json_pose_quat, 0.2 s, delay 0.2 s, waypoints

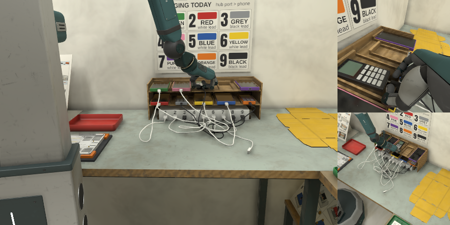R 348 -560 944, 53 -8 -84, -22 -98 -4, 10, tips 18 28 106, 18 62 107, 6 44 71. Base. Camera -713 -262 1178, 95 -14 -29, -15 -99 -3
{"arm": {"position": [0.348, -0.560, 0.944], "rotation": [0.012, 0.954, -0.111, 0.279], "gripper": 0.010, "thumb": [0.018, 0.028, 0.106], "index": [0.018, 0.062, 0.107], "middle": [0.006, 0.044, 0.071]}, "base": [0.000, 0.000, 0.000]}

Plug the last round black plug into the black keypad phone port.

{"arm": {"position": [0.331, -0.556, 0.944], "rotation": [0.022, 0.953, -0.116, 0.280], "gripper": 0.002, "thumb": [0.017, 0.032, 0.105], "index": [0.018, 0.058, 0.106], "middle": [0.006, 0.043, 0.072]}, "base": [0.000, 0.000, 0.001]}
